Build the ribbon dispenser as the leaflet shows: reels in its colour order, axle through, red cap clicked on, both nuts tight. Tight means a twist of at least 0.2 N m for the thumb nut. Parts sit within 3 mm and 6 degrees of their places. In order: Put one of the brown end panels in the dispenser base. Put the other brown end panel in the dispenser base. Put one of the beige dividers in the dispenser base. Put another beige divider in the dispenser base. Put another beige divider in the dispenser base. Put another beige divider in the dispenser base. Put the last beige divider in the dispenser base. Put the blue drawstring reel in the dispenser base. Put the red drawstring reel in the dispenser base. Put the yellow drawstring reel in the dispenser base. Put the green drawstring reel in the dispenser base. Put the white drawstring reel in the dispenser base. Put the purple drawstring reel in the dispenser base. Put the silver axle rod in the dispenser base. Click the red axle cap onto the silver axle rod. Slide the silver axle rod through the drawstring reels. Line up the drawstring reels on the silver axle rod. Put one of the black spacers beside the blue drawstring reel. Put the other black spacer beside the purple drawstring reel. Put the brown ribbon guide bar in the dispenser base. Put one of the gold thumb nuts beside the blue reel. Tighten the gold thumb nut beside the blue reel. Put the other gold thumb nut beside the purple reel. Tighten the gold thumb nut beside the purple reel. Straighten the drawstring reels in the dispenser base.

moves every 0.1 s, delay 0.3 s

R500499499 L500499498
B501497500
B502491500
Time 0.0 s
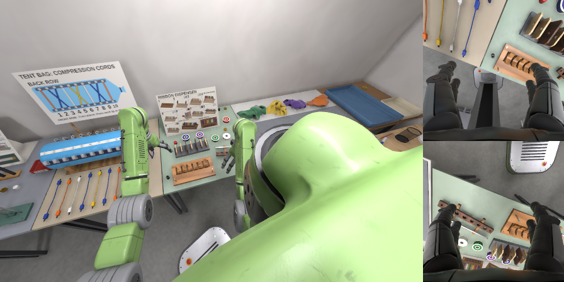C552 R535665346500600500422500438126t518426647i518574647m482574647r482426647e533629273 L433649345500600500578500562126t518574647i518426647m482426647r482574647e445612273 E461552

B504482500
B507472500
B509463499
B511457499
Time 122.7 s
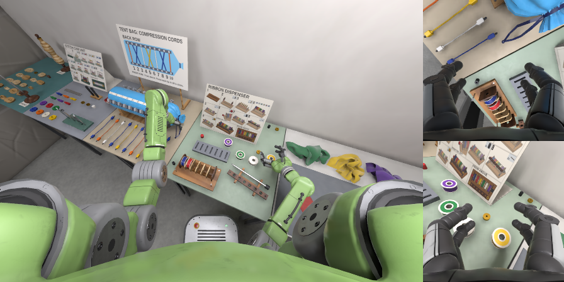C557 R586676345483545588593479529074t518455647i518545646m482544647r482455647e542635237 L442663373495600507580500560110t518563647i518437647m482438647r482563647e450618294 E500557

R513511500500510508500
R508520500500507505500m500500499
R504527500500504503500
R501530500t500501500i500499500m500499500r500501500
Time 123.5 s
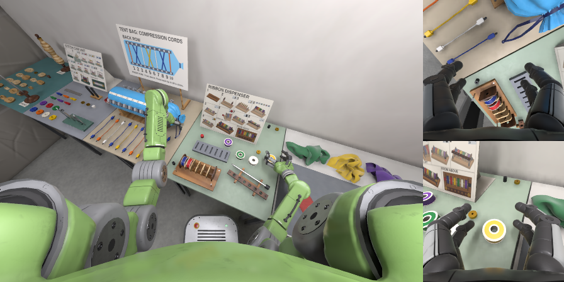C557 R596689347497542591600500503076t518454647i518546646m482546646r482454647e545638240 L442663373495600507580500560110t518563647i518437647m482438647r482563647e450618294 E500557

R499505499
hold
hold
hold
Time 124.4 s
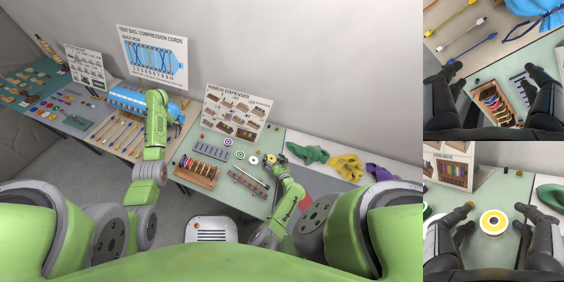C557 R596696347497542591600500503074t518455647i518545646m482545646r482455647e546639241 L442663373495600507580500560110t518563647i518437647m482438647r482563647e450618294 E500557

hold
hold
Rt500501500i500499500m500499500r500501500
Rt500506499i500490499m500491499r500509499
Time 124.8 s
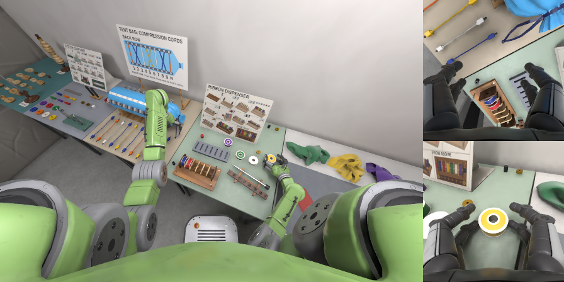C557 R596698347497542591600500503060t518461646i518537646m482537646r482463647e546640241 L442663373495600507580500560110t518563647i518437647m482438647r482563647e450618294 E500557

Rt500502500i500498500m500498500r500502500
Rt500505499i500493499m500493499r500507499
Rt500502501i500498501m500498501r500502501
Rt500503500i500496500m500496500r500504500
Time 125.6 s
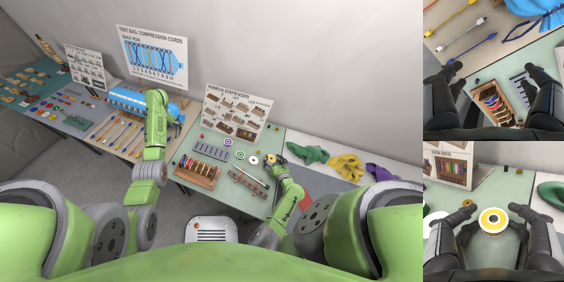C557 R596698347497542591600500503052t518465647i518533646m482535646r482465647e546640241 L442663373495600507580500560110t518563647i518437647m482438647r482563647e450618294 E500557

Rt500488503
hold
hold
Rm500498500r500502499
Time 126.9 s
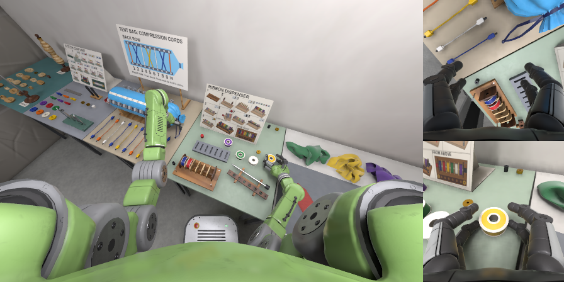C557 R596698347497542591600500503051t518467646i518533646m482535647r482465646e546640241 L442663373495600507580500560110t518563647i518437647m482438647r482563647e450618294 E500557

R500490499
R500486499m500495499
R501479499
R500471499r500505499
R498465499500500499500m500495499
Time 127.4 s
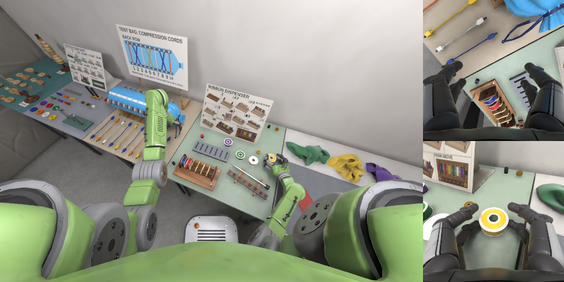C557 R596694347497542591600500503051t518467646i518533646m482535647r482466647e545639241 L442663373495600507580500560110t518563647i518437647m482438647r482563647e450618294 E500557

R497464498500498498500
R494470498501495496500
R491480498501492493500
R487490498500489491500m500494499
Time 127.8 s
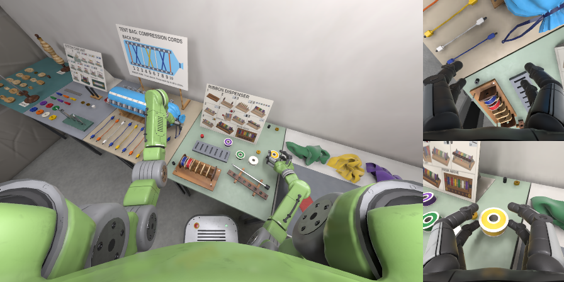C557 R595681346497542590600499504051t518467646i518533646m482534647r482466647e543636238 L442663373495600507580500560110t518563647i518437647m482438647r482563647e450618294 E500557

R485496498500487490500r500506499
R484498498500486489500
R484499497500486489500
R484499496500486489500
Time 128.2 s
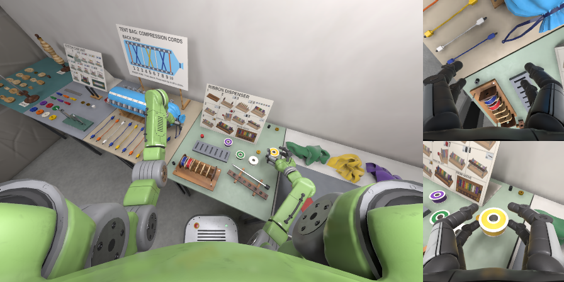C557 R591675346490543590598488516051t518467646i518533646m482534647r482466647e542635237 L442663373495600507580500560110t518563647i518437647m482438647r482563647e450618294 E500557

R484499496500487488500m500494499
R484498497500487488500
R484498497500486489500r500507499
R484498497500486489500m500493499
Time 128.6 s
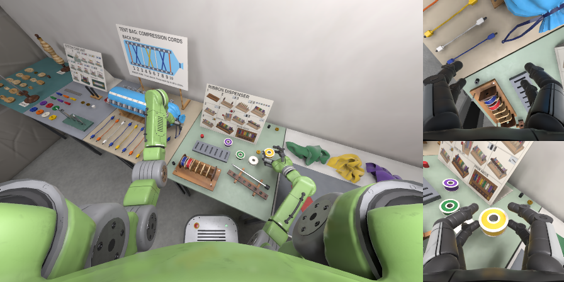C557 R583675345479547586588470538051t518467646i518533646m482534647r482466647e542635236 L442663373495600507580500560110t518563647i518437647m482438647r482563647e450618294 E500557

R484498497501486489500
R484498497501486489500
R483498498501486490500
R482499498502486490500
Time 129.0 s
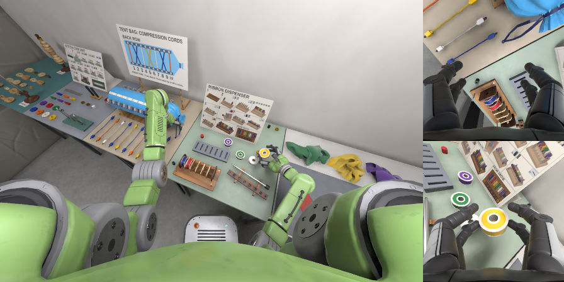C557 R575675344470551581572456554051t518467646i518533646m482534647r482466647e542635236 L442663373495600507580500560110t518563647i518437647m482438647r482563647e450618294 E500557

R483498497503486489500r500508499
R483498497503486489500
R483498497503486490500
R483498498503486490500
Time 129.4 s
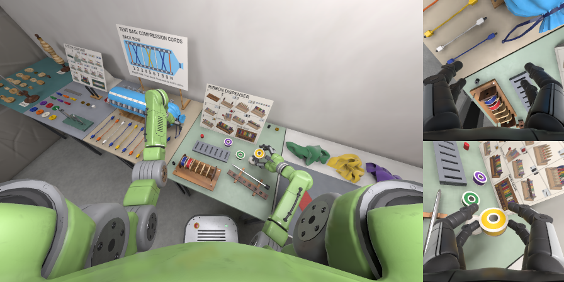C557 R568674343463554575551444565051t518467646i518533646m482534647r482466647e543635235 L442663373495600507580500560110t518563647i518437647m482438647r482563647e450618294 E500557

R483499498502486490500
R484499497502486490500m500492498r500508499
R484498497503486490500
R484498497503486490500
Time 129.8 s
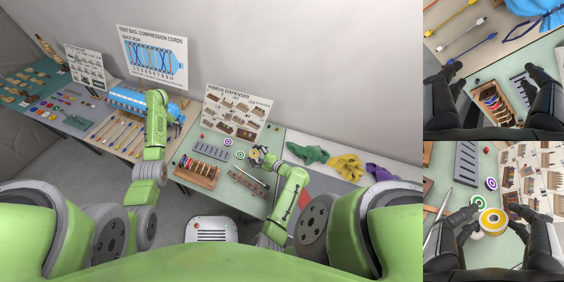C557 R560674342457558569527435571051t518467646i518533646m482534647r482466647e544635235 L442663373495600507580500560110t518563647i518437647m482438647r482563647e450618294 E500557

R484499497503486490500m500492499
R484498497503486490500r500509499
R484498497503486491500
R484498497504485491500
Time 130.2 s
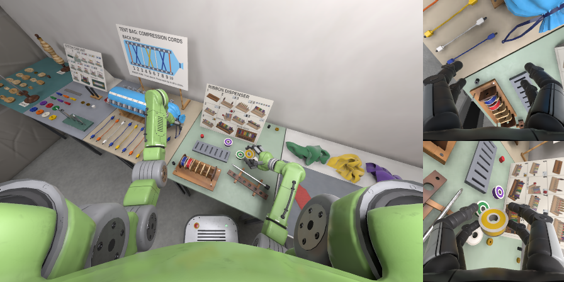C557 R554674341453562563504431572051t518467646i518533646m482534646r482466647e545635235 L442663373495600507580500560110t518563647i518437647m482438647r482563647e450618294 E500557

R483498497505485491500
R482499497504485491500
R482499497504485492500
R483498497505486492500r500509499
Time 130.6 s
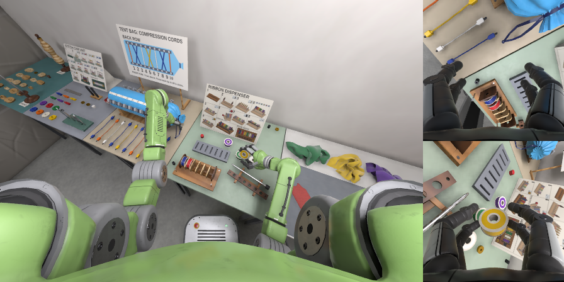C557 R546673340449566555476428565051t518467646i518533646m482534646r482466647e546635235 L442663373495600507580500560110t518563647i518437647m482438647r482563647e450618294 E500557

R483498497505486491500
R483498497504485491500
R484498497504485492500m500491499r500509498
R483498497505485492500
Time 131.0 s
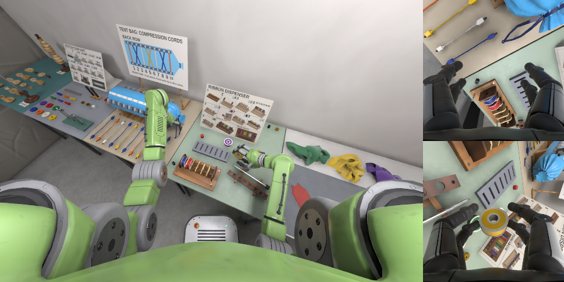C557 R539673339447569549456428554051t518467646i518533646m482534646r482466647e547636235 L442663373495600507580500560110t518563647i518437647m482438647r482563647e450618294 E500557

R482498497505485491500
R482499497505485491500r500509498
R483498497505485492500
R483498497505485493500
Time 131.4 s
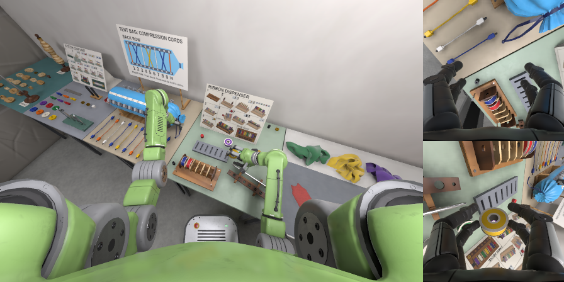C557 R530673338447574541434433535051t518467646i518533646m482534647r482466647e549636237 L442663373495600507580500560110t518563647i518437647m482438647r482563647e450618294 E500557

R484498496505485493500
R484499496505485493500m500490498
R483498498505485493500
R483499498505485493500
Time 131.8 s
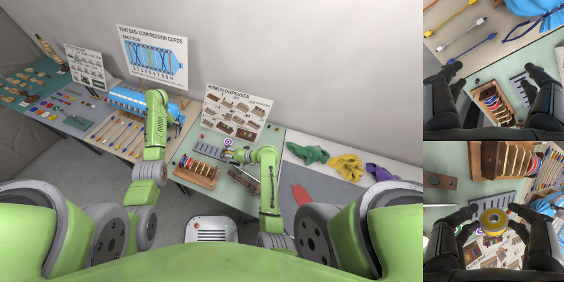C557 R523672337447578534421440514051t518467646i518533646m482534647r482467646e551636239 L442663373495600507580500560110t518563647i518437647m482438647r482563647e450618294 E500557

R482498498505485493500
R483498497505485493500
R483498497506485493500m500490499
R483498497506485493500
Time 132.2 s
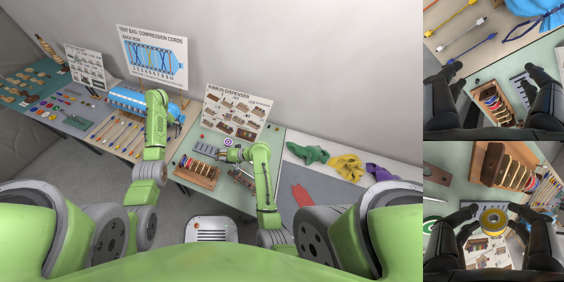C557 R517672336449581529415448494051t518467646i518533646m482534647r482466646e551636241 L442663373495600507580500560110t518563647i518437647m482438647r482563647e450618294 E500557

R483498497505485493500
R483498496505485493500m500489498
R483498497505485494500
R483498497505484494500
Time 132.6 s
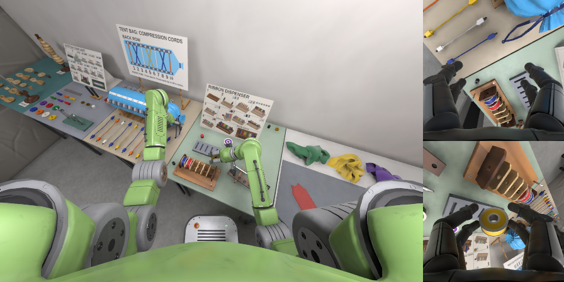C557 R508672335452584524414461467051t518467646i518533646m482534647r482466646e551636246 L442663373495600507580500560110t518563647i518437647m482438647r482563647e450618294 E500557

R483498496505484494500r500510499
R482498496506485494500
R482499496506485494500
R483499497505484494500
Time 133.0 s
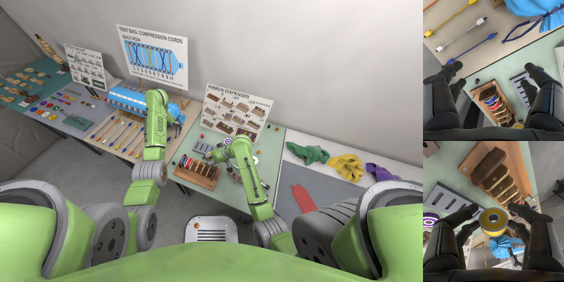C557 R501671334455587520421472445051t518467646i518533646m482534647r482466647e550636250 L442663373495600507580500560110t518563647i518437647m482438647r482563647e450618293 E500557

R484498497505484494500
R483497497506484494500
R482498497506485494500
R483498497505485495500r500511498
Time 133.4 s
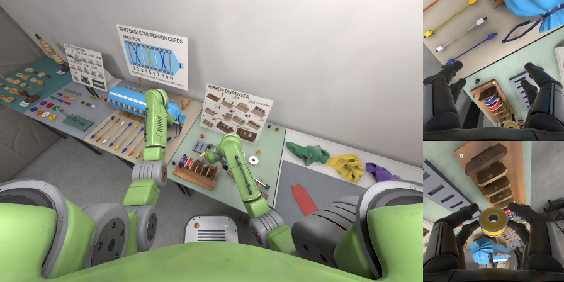C557 R493671333459590517434484426051t518467646i518533646m482534647r482466647e548636254 L442663373495600507580500560110t518563647i518437647m482438647r482563647e450618293 E500557

R483499497505485495500
R486503497504487495500
R490508497503491496500
R494510498502495498500
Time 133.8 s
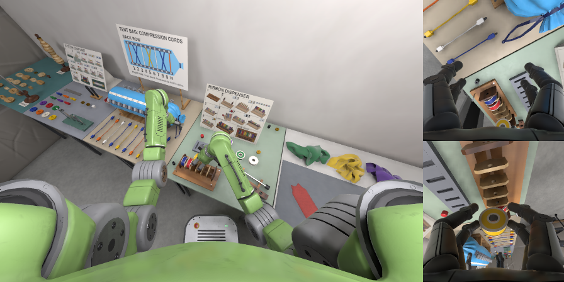C557 R485671332464592516452496412051t518467646i518533646m482534647r482466647e545636258 L442663373495600507580500560110t518563647i518437647m482438647r482563647e450618293 E500557

R498509499
R500506499
R501503499r500511497
hold
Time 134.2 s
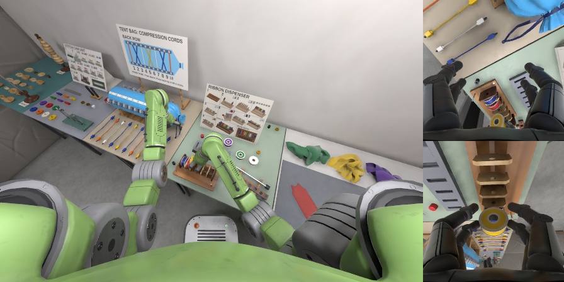C557 R482675331466593515460500408051t518467646i518533646m482534647r482466647e543636259 L442663373495600507580500560110t518563647i518437647m482438647r482563647e450618293 E500557

hold
R501505498r500511498
R502510497501499501500
R502514497
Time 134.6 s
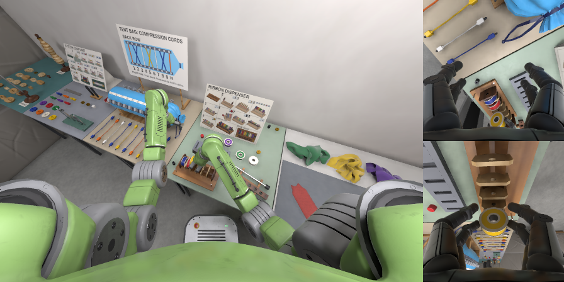C557 R482676332466593515460500408051t518467646i518533646m482534647r482466646e543636258 L442663373495600507580500560110t518563647i518437647m482438647r482563647e450618293 E500557

R502515498
R501515499
R501515499
R501513499m500489497
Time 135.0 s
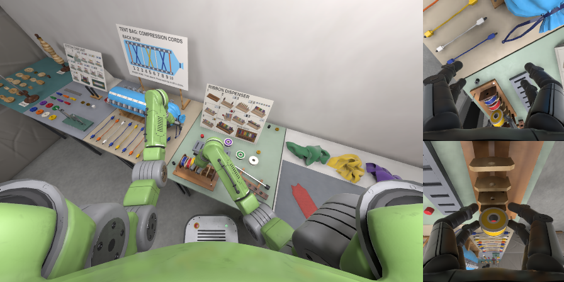C557 R483681331465592515461501408051t518467646i518533646m482534647r482466646e545638257 L442663373495600507580500560110t518563647i518437647m482438647r482563647e450618293 E500557

R501511499
R501509499
R500507499
R501505499m500489498r500512499
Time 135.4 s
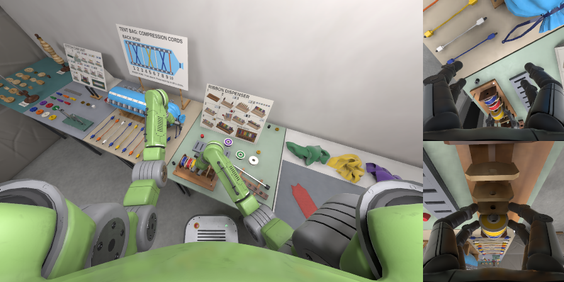C557 R483687331465592515461501408051t518467646i518533646m482534646r482466646e545639256 L442663373495600507580500560110t518563647i518437647m482438647r482563647e450618293 E500557

R501503500
hold
R500500499
hold
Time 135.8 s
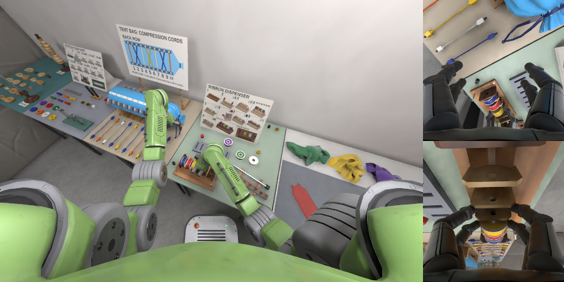C557 R483690331465592515461501408051t518467646i518533646m482534646r482466647e545639256 L442663373495600507580500560110t518563647i518437647m482438647r482563647e450618293 E500557

hold
R501500499m500489499
Rr500512498
R501501499
R500501499
hold
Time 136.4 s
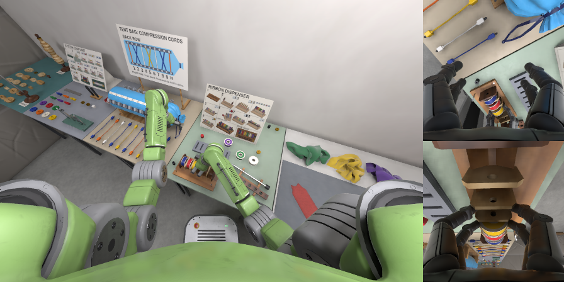C557 R483691331465592516461501408051t518467646i518533646m482534646r482467647e545639256 L442663373495600507580500560110t518563647i518437647m482438647r482563647e450618293 E500557

Rr500511497
Rm500488498
hold
Rt500499500i500502500m500489498r500510498
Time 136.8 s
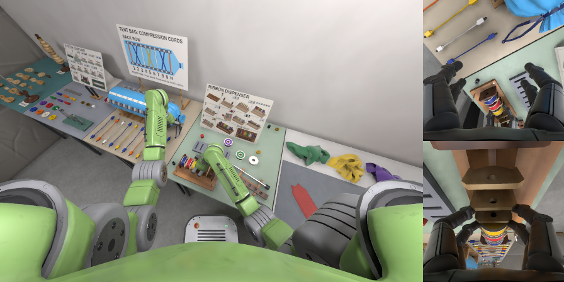C557 R483691331465592516461501408051t518467646i518533646m482534647r482467647e545639256 L442663373495600507580500560110t518563647i518437647m482438647r482563647e450618293 E500557

Rt500493500i500507500m500496499r500504499
Rt500492500i500509500m500499499r500500499
Rt500493500i500507500m500500499r500499499
Rm500501499r500498499
Rm500502500r500497500
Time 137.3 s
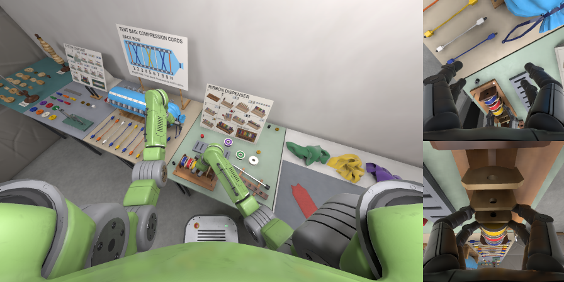C557 R483691331465592516461501408058t518463646i518537646m482534647r482466646e545639256 L442663373495600507580500560110t518563647i518437647m482438647r482563647e450618293 E500557

Rm500503500r500496500
Rm500505500r500495501
Rm500505500r500496501
hold
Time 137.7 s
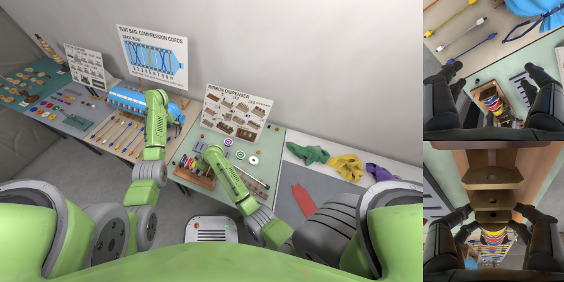C557 R483691331465592516461501408067t518458646i518542646m482536646r482463646e545639256 L442663373495600507580500560110t518563647i518437647m482438647r482563647e450618293 E500557

Rr500498500
hold
hold
R501495499
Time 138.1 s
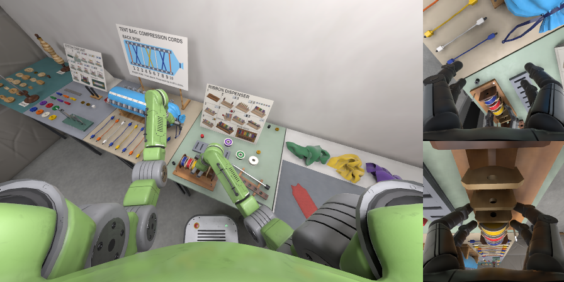C557 R483691331465592516461501408068t518458646i518542646m482541646r482458646e545639256 L442663373495600507580500560110t518563647i518437647m482438647r482563647e450618293 E500557

R501491500
R501486500
R500482499
R501477498500501500500
R502475498499502501500
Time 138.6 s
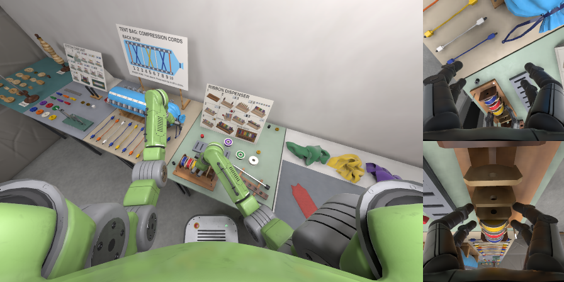C557 R483688331465592516461501408068t518458646i518542646m482541646r482458646e545639256 L442663373495600507580500560110t518563647i518437647m482438647r482563647e450618293 E500557

R504476499497504502500
R507481501496507503500
R510490503494511504500
R511497504493514504500
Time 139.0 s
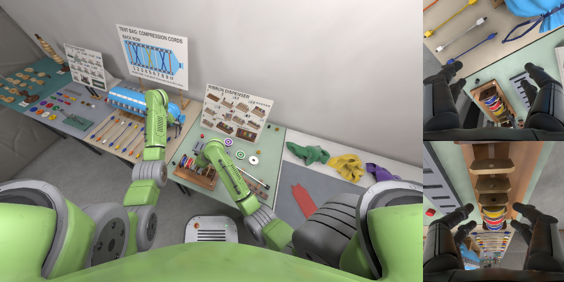C557 R484677331464592515458499409068t518458646i518542646m482541646r482458646e545637257 L442663373495600507580500560110t518563647i518437647m482438647r482563647e450618293 E500557

R513499504492515505500
R513499503492515505500
R513500503493515505500
R513500503493514505500
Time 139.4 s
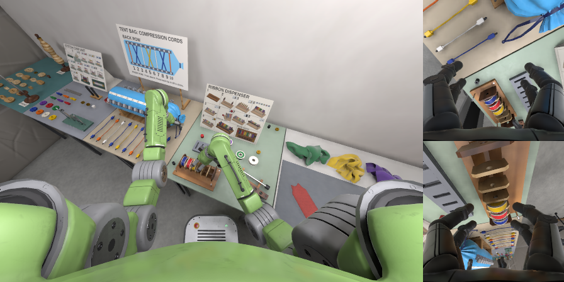C557 R488675333461591514442487420068t518458646i518542646m482541646r482458646e546636257 L442663373495600507580500560110t518563647i518437647m482438647r482563647e450618293 E500557

R512500503493514505500
R512500504493515505500
R512500504493515505500
R512500503493515505500
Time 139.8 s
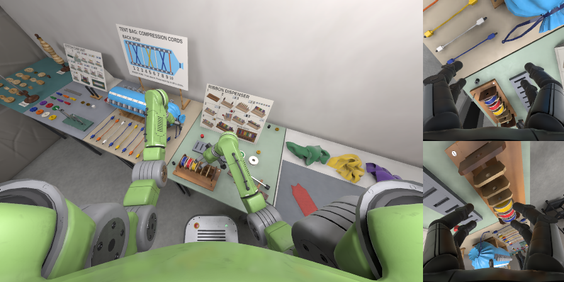C557 R493675334457589513429475434068t518458646i518542646m482541646r482458646e547636256 L442663373495600507580500560110t518563647i518437647m482438647r482563647e450618293 E500557

R512500503492515505500
R512500503492514506500e502502501
R513500503492514506500
R513500503492515505500
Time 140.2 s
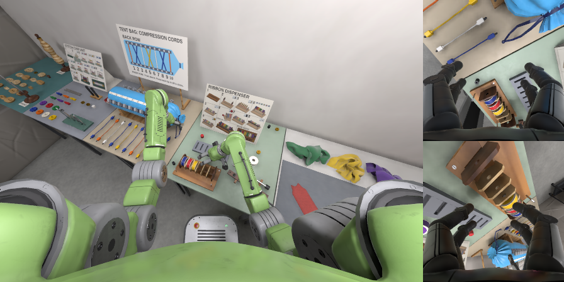C557 R498675336453587513419463455068t518458646i518542646m482541646r482458646e548635255 L442663373495600507580500560110t518563647i518437647m482438647r482563647e450618293 E500557

R512500503493514505500
R512500503493514506500
R512499504493515506500
R512499503492515505500
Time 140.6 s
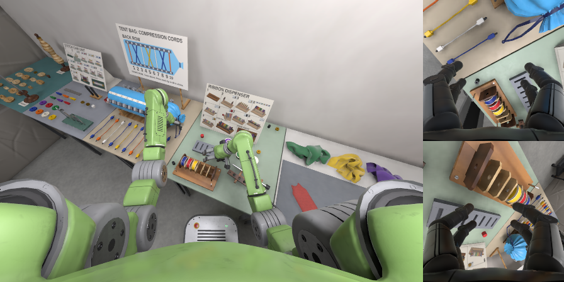C557 R503675338449585513415452479068t518458646i518542646m482541646r482458646e549635255 L442662373495600507580500560110t518563647i518437647m482438647r482563647e450618293 E500557

R512501503492514505500
R512501503492514506500
R512500503492514506500
R512500503492514506500
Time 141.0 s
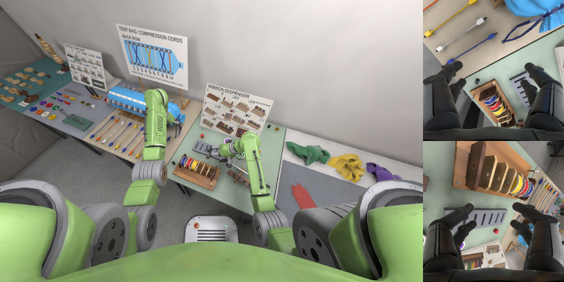C557 R509675340444581516418443506068t518458646i518542646m482541646r482458646e551635254 L442662373495600507580500560110t518563647i518437647m482438647r482563647e450618294 E500557

R512501503492514507500
R513501503493514507500
R512500503493514506500
R511500503492513506500
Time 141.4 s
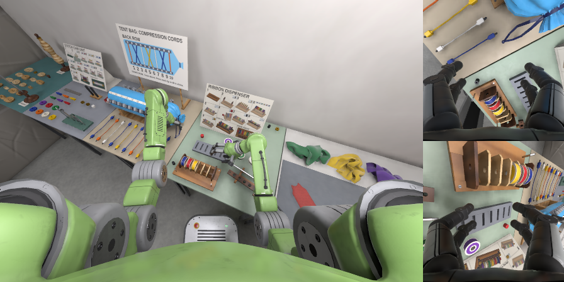C557 R514675342440578518428437530068t518458646i518542646m482541646r482458646e551634253 L442662373495600507580500560110t518563647i518437647m482438647r482563647e450618293 E500557

R511500503492514507500
R512500503492514507500
R512500502492513506500
R512500502492513506500
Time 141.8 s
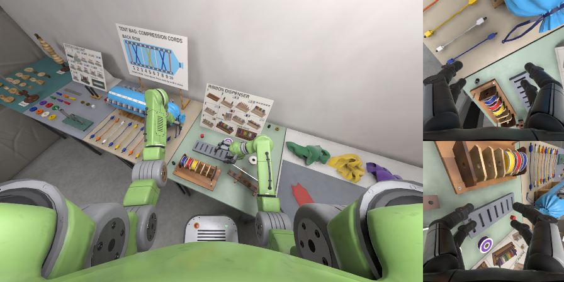C557 R518675343437574521441436548068t518458646i518542646m482541646r482458646e552634253 L442662373495600507580500560110t518563647i518437647m482438647r482563647e450618294 E500557

R512500503492514507500
R512500503492514508500
R512500503492513508500
R512500503492513508500
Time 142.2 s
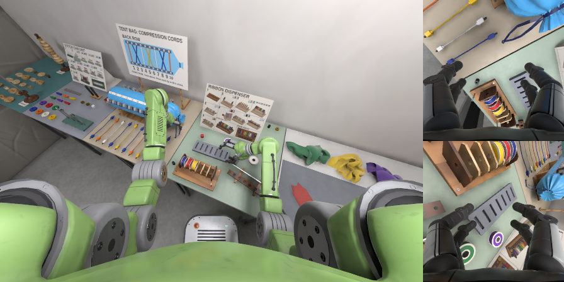C557 R524675345434570526462438569068t518458646i518542646m482541646r482458646e552634252 L442662373495600507580500560110t518563647i518437647m482438647r482563647e450618293 E500557

R512500503493513508500
R511500503493513508500
R511500503492513508500
R512500502492513508500
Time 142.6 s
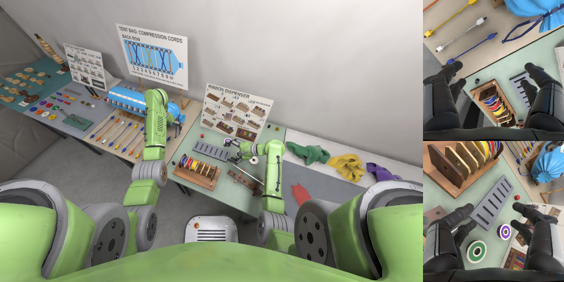C557 R528675347431566531481443580068t518458646i518542646m482541646r482458646e553633252 L442662373495600507580500560110t518563647i518437647m482438647r482563647e450618293 E500557

R512499502492513508500
R511499502492513508500t500499500i500501500m500502500r500499500
R511500502492513508500
R512501503493513509500t500498500i500502500m500502500r500498500
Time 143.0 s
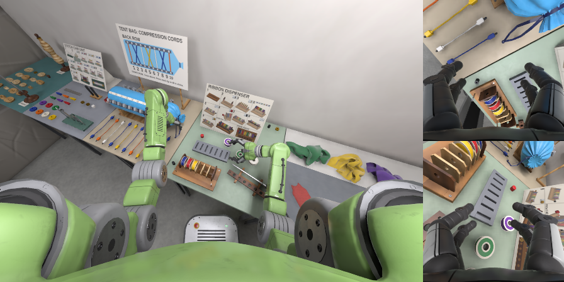C557 R534675349430561538507454588068t518458646i518542646m482541646r482458646e553633252 L442662373495600507580500560110t518563647i518437647m482438647r482563647e450618294 E500557

R512500503493512510500
R512500502493512510500t500498500i500502500m500502500r500498500
R511500503493512509500
R511501503493512509500t500498500i500502500m500503500r500498500
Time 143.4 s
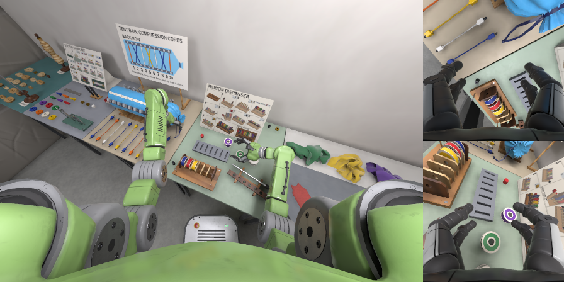C557 R539676350430556544530467590071t518456646i518543646m482543646r482457646e554633252 L442662373495600507580500560110t518563647i518437647m482438647r482563647e450618294 E500557

R511501503493512510500
R511500503493513510500t500498500i500502500r500498500
R511501503493512509500i500502500
R510505502493511509500m500501500
